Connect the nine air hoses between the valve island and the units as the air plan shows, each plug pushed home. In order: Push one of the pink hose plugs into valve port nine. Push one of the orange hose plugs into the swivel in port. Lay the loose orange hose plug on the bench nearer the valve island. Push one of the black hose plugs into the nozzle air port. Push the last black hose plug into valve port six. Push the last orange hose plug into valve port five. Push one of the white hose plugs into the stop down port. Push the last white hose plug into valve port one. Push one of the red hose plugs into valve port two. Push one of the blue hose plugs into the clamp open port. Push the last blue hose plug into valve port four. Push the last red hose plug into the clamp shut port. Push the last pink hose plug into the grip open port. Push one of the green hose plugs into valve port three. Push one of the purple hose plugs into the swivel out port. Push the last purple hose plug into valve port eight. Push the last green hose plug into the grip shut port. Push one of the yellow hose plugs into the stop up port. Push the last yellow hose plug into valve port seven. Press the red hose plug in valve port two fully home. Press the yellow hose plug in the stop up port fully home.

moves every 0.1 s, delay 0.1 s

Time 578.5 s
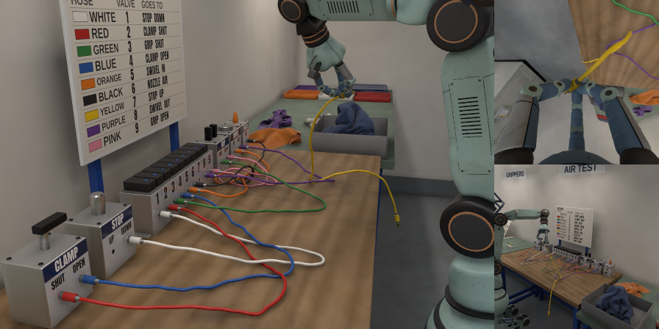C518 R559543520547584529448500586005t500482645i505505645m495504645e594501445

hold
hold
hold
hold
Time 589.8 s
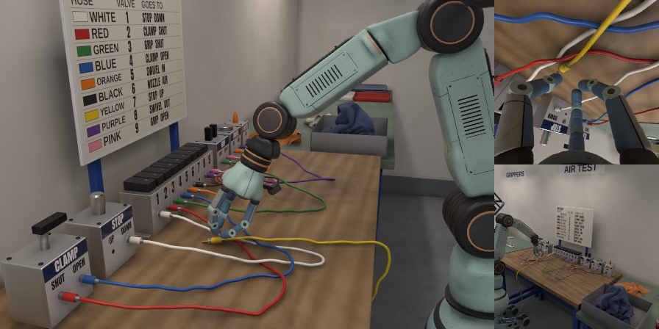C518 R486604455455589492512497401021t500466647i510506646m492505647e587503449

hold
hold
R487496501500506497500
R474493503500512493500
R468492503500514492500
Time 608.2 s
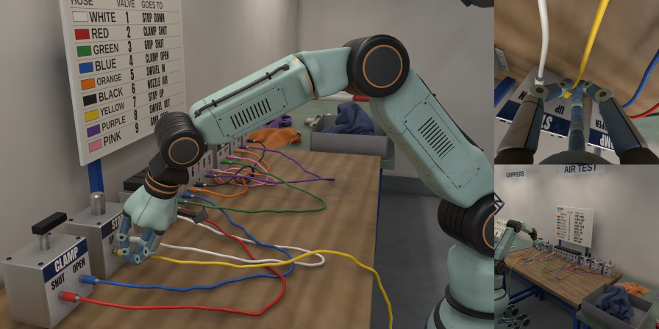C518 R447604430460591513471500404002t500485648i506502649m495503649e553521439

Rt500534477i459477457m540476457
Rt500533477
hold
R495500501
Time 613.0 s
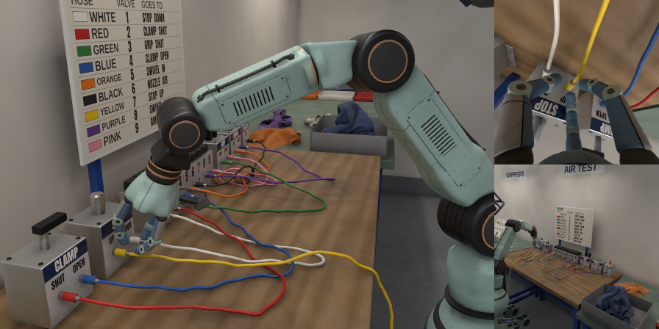C518 R453595430461591511472500404030t500466646i511506647m478500651e559516441

R553479496498497493500
R556484496498497492500
R557488496498497492500
R558491496498496491500
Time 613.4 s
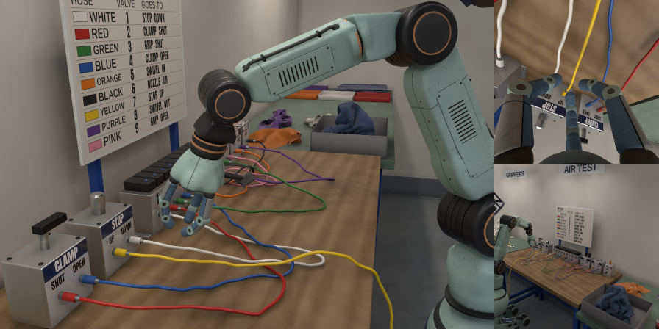C518 R477588429469595507477500403030t500466646i511506647m477500651e577506444

R559493496498496490500
R558495497498496490500
R558498497498496490500
R559500497498495490500
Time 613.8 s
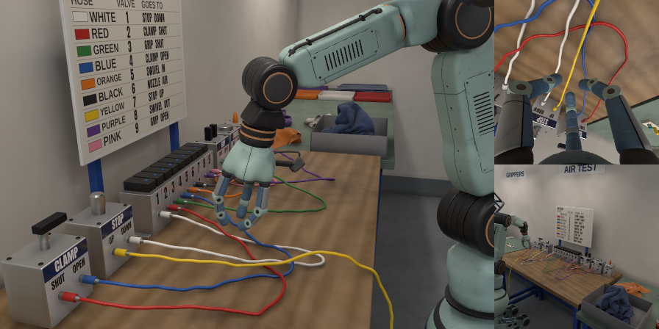C518 R502586427481598503482500402030t500466646i511506647m477500651e594502448

R559501496498495490500
R559503496498496490500
R557505497499496491500
R552508497499497492500
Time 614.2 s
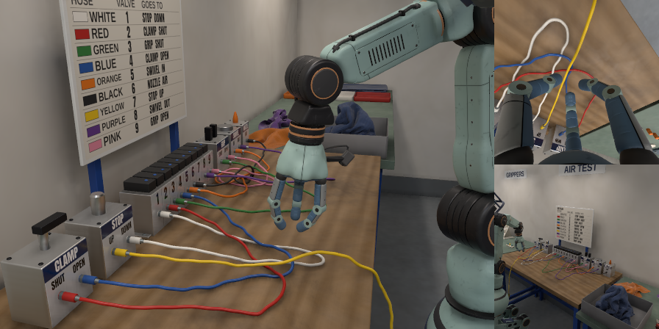C518 R528587426493600500489500401030t500466646i511506647m477500651e610500454

R543511497499498493500
R529511498500498495500
R516510499
R507506499
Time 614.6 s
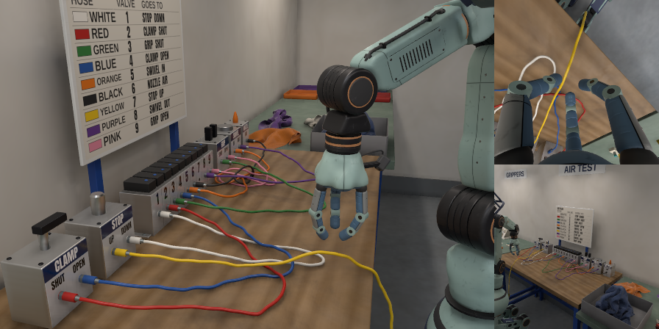C518 R541591425499600500491500400030t500466646i511506647m477500651e617501457

hold
hold
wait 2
Rm510504497
Rm512505496
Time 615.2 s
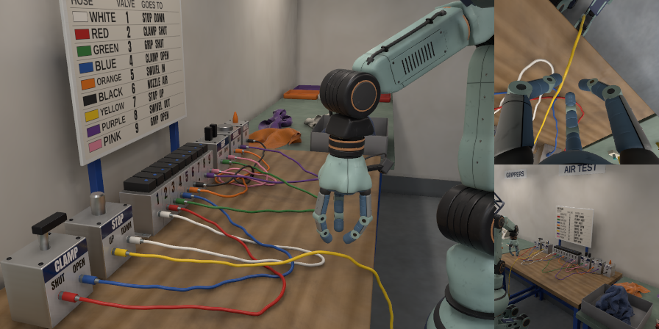C518 R542592425500600500491500400030t500466646i511506647m478500651e617501457

Rm512504496
Rm506502498
hold
hold
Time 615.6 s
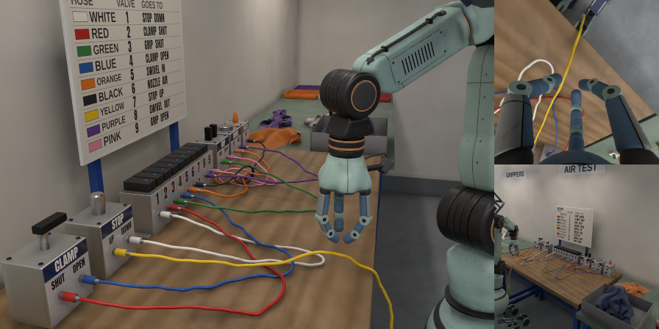C518 R542592425500600500491500400022t500466646i511506647m491505647e617501457

Rm501500500
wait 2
R504512505500493500500
R507523510500487500500
R505529507500490500500
R502530502
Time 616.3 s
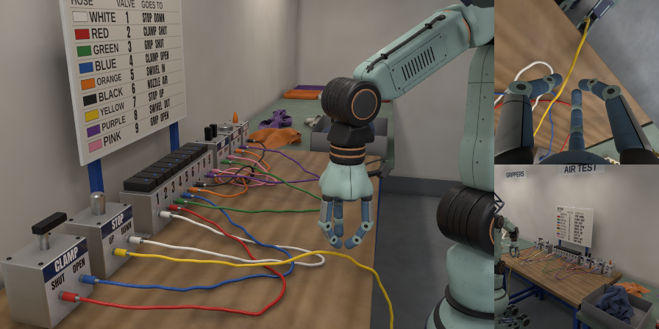C518 R544598427500600500503500400021t500466646i511506647m491505647e617501456

R500526500
R500520500
R501513500
R500507500
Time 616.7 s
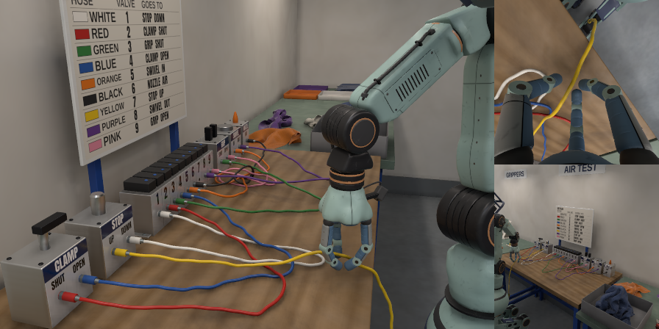C518 R544609427500600500505500400021t500466646i511506647m491505647e612500454

hold
hold
hold
Rt500504500i494497499m504497500
hold
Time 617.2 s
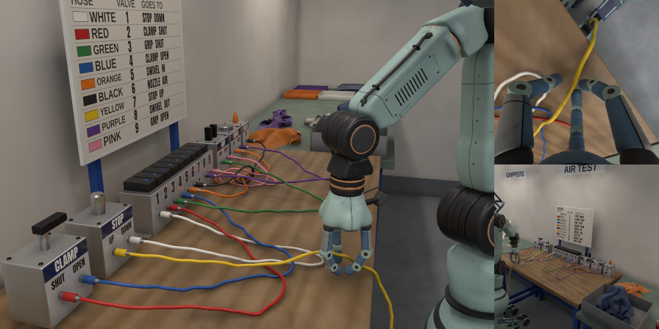C518 R544610428500600500504500400020t500467646i510505647m492505647e612500454

Rt500504501m504497500
Rt500504501i496498500m503499500
Rt500505500
Rt500506499
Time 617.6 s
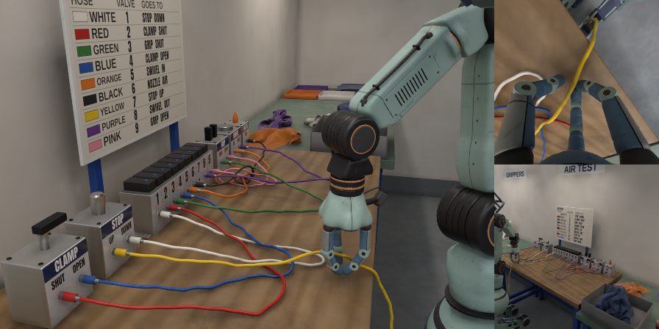C518 R544610427500600500504500400012t500473647i507503648m494503648e612500454

Rt500506500
Rt500505500
Rt500505500
Rt500506500
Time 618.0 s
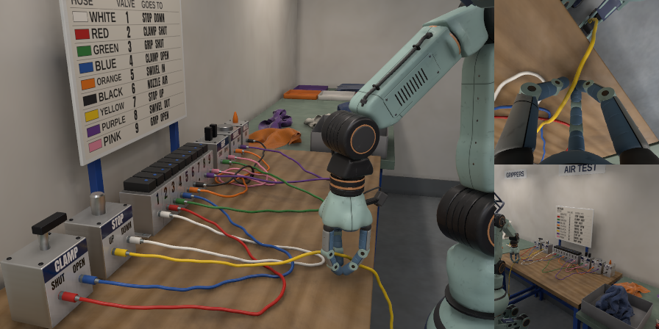C518 R544610427500600500504500400007t500479647i507503648m493503648e612500454

Rt500505500
Rt500505500
Rt500505500
Rt500505500
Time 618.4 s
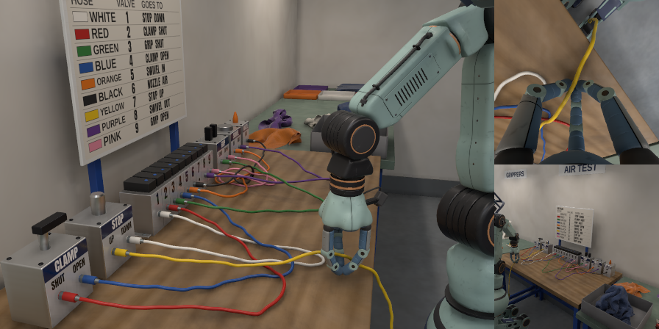C518 R544610427500600500504500400003t500486647i507503648m493503648e612500454

Rt500505500
Rt500505500i495498499m505498499
Rt500505500i493497499m507497499
Rt500506499m507497498
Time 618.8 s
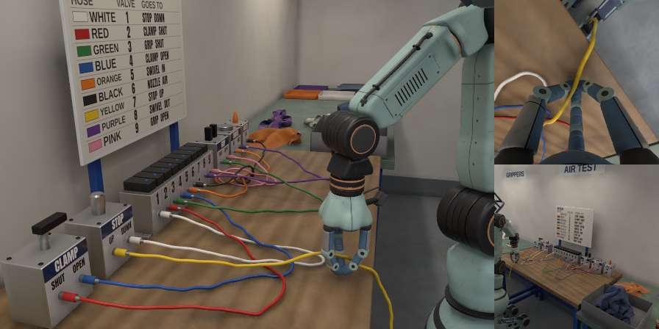C518 R544610427500600500504500400000t500490648i506503649m494503649e612500454

Rt500507499
Rt500508499i494497497
Rt500508499
Rt500510494i485492491m515492491
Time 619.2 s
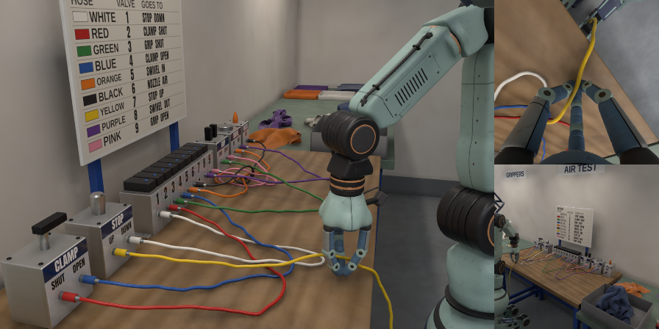C518 R544610428500600500504500400000t500493649i506504650m494504650e612500454

Rt500521487i472484479m528484479
Rt500530477i462477463m538478463
Rt500533474i459476456m541476456
hold
